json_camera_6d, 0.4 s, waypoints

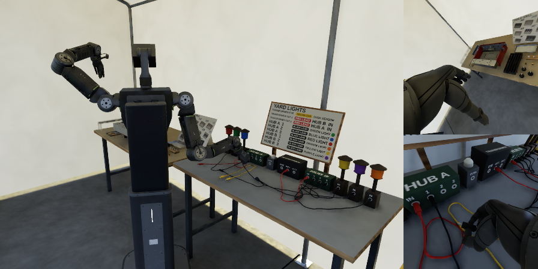R 283 187 1842, -7 66 75, 89 37 -25, 4, tips 15 25 91, 15 46 93, 6 37 56, -8 35 50, -18 34 45. L -675 -390 1819, 0 96 28, 17 28 -95, 81, tips 13 10 103, 18 -89 104, 3 -90 105, -11 -90 102, -24 -88 86. Base. Camera 1570, 0 -96 -28
{"right": {"position": [0.283, 0.187, 1.842], "rotation": [0.445, -0.653, 0.613, 0.893, 0.373, -0.251], "gripper": 0.004, "thumb": [0.015, 0.025, 0.091], "index": [0.015, 0.046, 0.093], "middle": [0.006, 0.037, 0.056], "ring": [-0.008, 0.035, 0.050], "little": [-0.018, 0.034, 0.045]}, "left": {"position": [-0.675, -0.390, 1.819], "rotation": [0.986, -0.048, 0.158, 0.165, 0.276, -0.947], "gripper": 0.081, "thumb": [0.013, 0.010, 0.103], "index": [0.018, -0.089, 0.104], "middle": [0.003, -0.090, 0.105], "ring": [-0.011, -0.090, 0.102], "little": [-0.024, -0.088, 0.086]}, "base": [0.000, 0.000, 0.000]}

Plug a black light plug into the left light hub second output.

{"right": {"position": [0.296, 0.187, 1.851], "rotation": [0.636, -0.587, 0.501, 0.772, 0.479, -0.419], "gripper": 0.000, "thumb": [0.015, 0.028, 0.089], "index": [0.016, 0.040, 0.089], "middle": [0.006, 0.037, 0.055], "ring": [-0.008, 0.035, 0.049], "little": [-0.018, 0.035, 0.045]}, "left": {"position": [-0.675, -0.390, 1.819], "rotation": [0.986, -0.048, 0.158, 0.165, 0.277, -0.947], "gripper": 0.081, "thumb": [0.013, 0.010, 0.103], "index": [0.018, -0.089, 0.104], "middle": [0.003, -0.090, 0.105], "ring": [-0.011, -0.090, 0.102], "little": [-0.024, -0.088, 0.086]}, "base": [0.000, 0.000, 0.000]}
